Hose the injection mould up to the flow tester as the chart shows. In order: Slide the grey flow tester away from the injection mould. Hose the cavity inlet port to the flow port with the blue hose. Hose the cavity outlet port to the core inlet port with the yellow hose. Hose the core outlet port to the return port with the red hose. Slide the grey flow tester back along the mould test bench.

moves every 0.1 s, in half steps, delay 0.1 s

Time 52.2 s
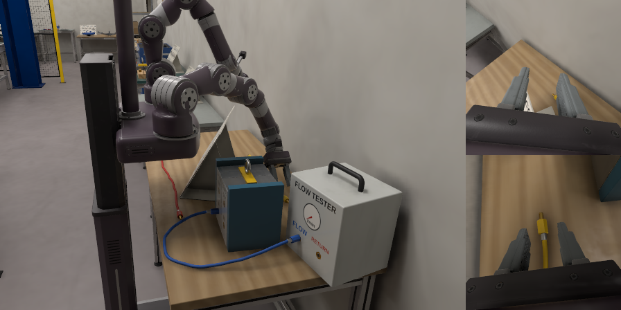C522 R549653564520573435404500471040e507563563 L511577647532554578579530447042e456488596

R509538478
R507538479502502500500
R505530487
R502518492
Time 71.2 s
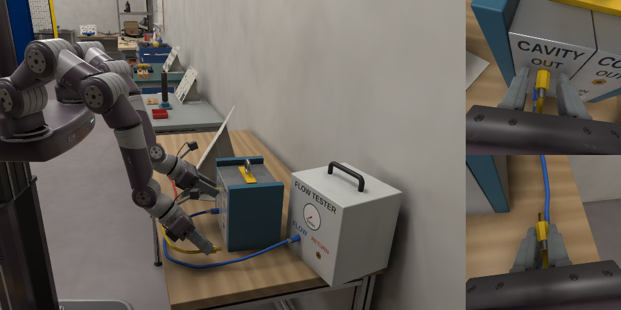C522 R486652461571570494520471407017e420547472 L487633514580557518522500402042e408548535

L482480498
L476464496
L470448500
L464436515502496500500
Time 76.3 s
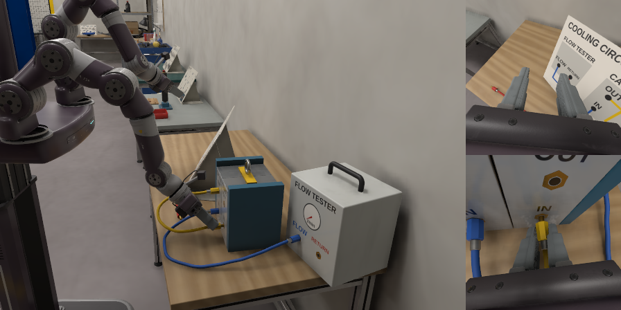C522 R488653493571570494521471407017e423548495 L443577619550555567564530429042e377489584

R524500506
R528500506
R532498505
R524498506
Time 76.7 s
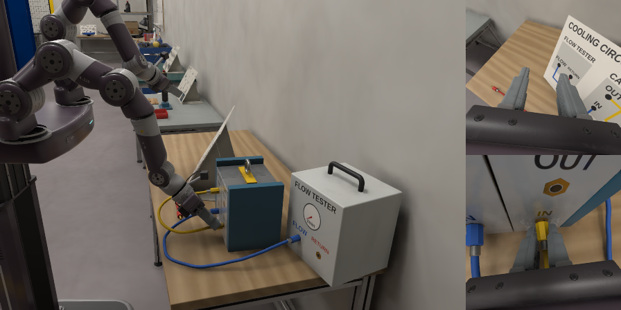C522 R490653493570571493520471407017e424549495 L442577619550554567564529429042e377489584

R516498504
R506498502
R494498498
R492498498
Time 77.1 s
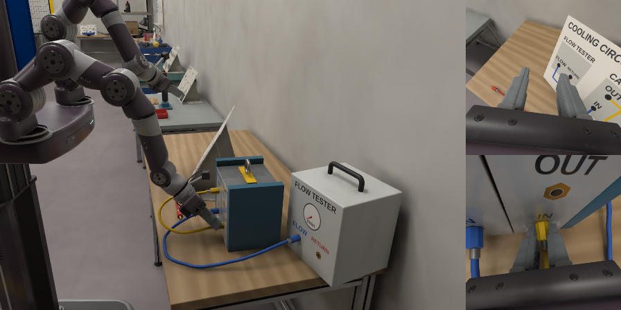C522 R490653493570571493520471407017e423548495 L443577619550554568564530429042e377489584

hold
R492498500
hold
hold
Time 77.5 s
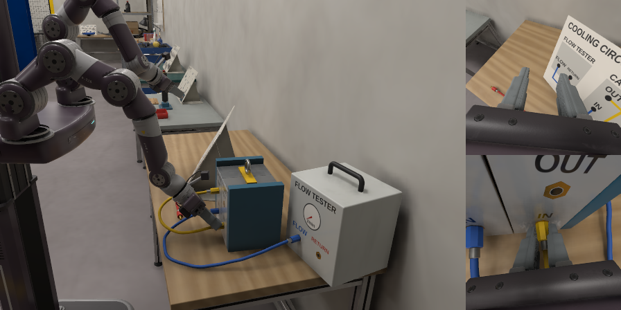C522 R490653493571570494521471407017e423548495 L443577619550555567564530429042e377489584

hold
R496496500
hold
hold
hold
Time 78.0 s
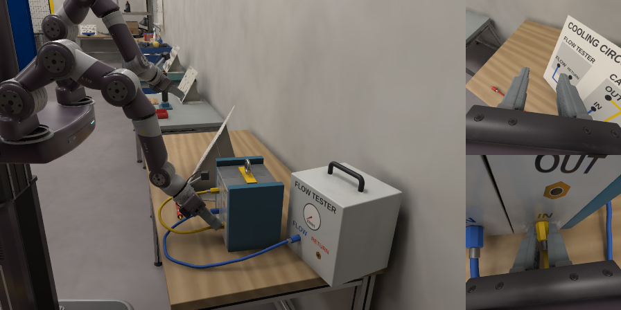C522 R490653493571570494521471407017e423548495 L443577619550555567564530429042e376488584

R496498500500500498525 L490506514500496498500
R496496500 L482518530498488496500e524506506
R492492500 L471534554498478494500e538516513
R488486502 L461550577498472494500e544530523
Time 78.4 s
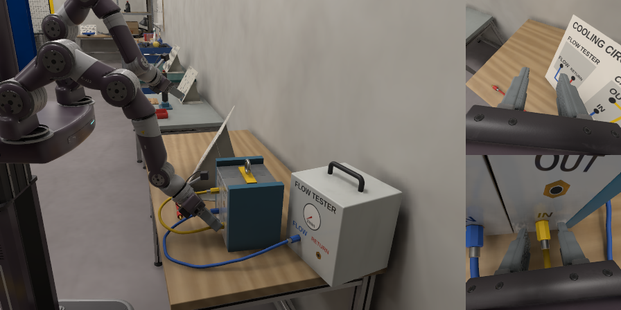C522 R490653493572570494520471407042e423548495 L442579622548554569567528431042e378489585

R482468506 L455560593498466492500
R478444514 L450562601498462490500
R472426522502506500500 L446564601498462488500
R466414531502514500500 L444566599498462488500
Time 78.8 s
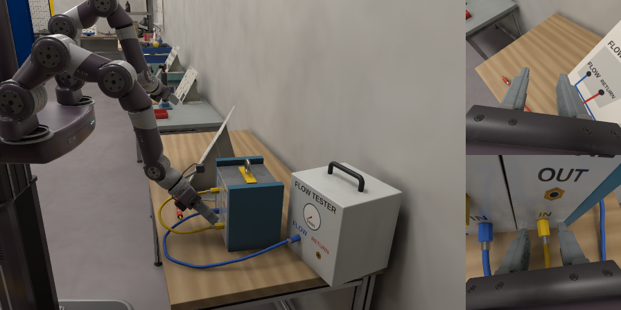C522 R487646494572569494520471407042e421541496 L433591642533553578583523450042e388497592

R461406541504528498500 L444566601498460490500
R457406549508538496500 L447564599498460490500
R455402553510544496500 L448568601498460490500
R455400555510548496500 L445570599498460490500
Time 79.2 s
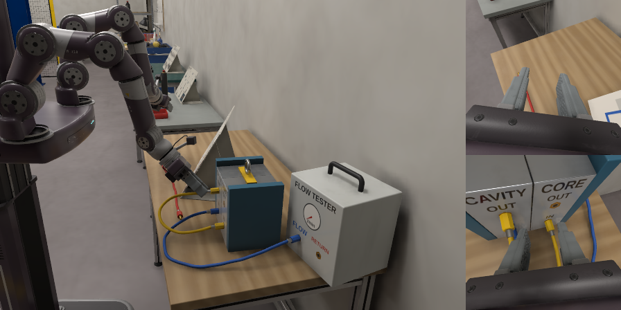C522 R478626503571569483502475403042e412523506 L422606664513553584596514476042e396510607

R453402557510550496500 L449572585498462490500
R449408557510550496500 L457580569498464490500
R451436551510546496500 L471592542498468490500
R457474543508544498500 L482602518498472492500
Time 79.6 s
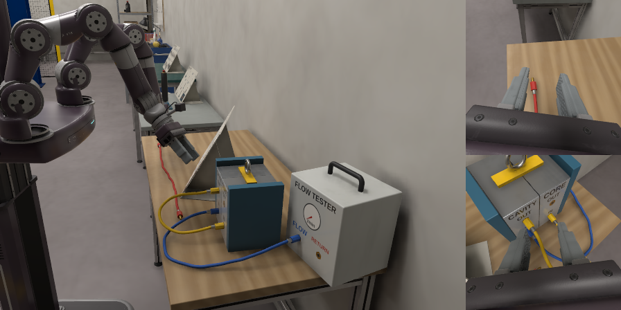C522 R468605516564568465466484407042e400506518 L412623684492555583600507505042e400526622

R464528533508540498500 L490602502498476492500
R470574524508536498500 L494596496500480494500
R470602520508534496500 L496574494500486496500
R470610518508532496500 L498544494498492496500
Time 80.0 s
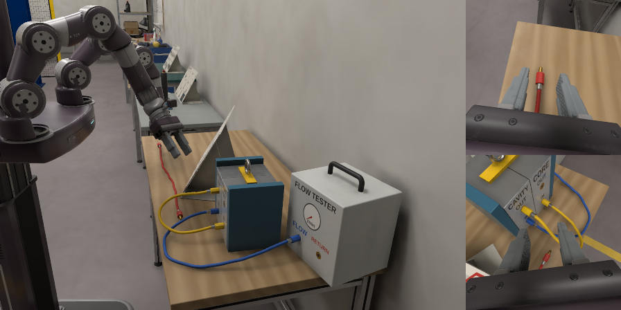C522 R460610524553570452440491421042e401511528 L410646687479557580597502524042e406548628

R470616516508532496500 L498520496
R470616516508532496500
R472610516508530498500
R476596514508526498500
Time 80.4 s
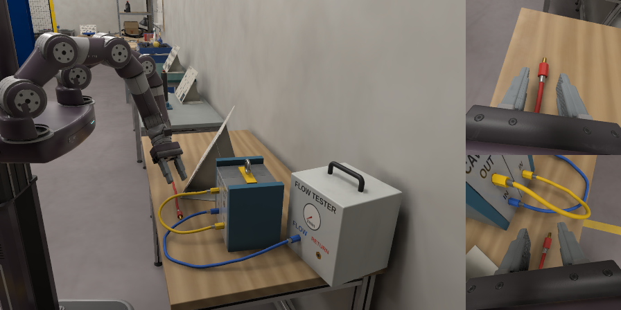C522 R454635529541571443421496438042e407533539 L410652687477558578596500528042e407554628

R484572510506518498500
R490544506506510498500
R494520504
R496504500
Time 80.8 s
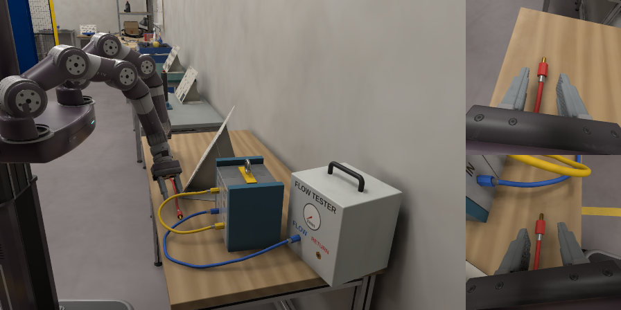C522 R451652531533572440413499451042e409549543 L410652687477558578596500527042e407553628

hold
hold
hold
hold
L498496496
